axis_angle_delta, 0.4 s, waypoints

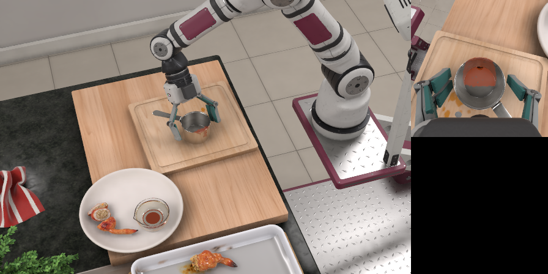R 724 7 81, -16 49 -86, 95 31 0, 108. Camera 1022 1238 1445, -17 -65 -74, -96 28 -3

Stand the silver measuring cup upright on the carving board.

position: 0.0 -0.3 1.0
